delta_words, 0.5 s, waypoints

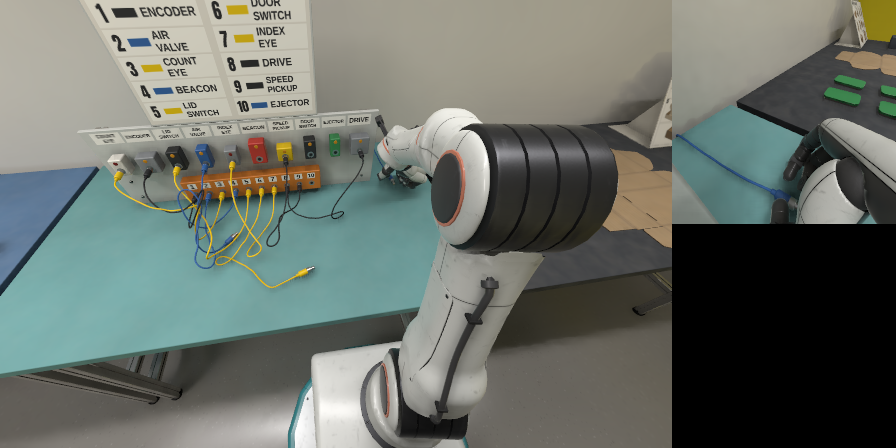R 198 544 705, -27 86 43, 92 9 39, 14, tips 24 42 155, 25 92 157, 9 62 105, -14 57 94, -30 56 84. Base. Head -8 49. Camera 1410, 0 75 66, 100 0 0

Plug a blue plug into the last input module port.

R down 9 away 1t500500500i500500500m500500501r500500500l500500500 B500500500 E501500
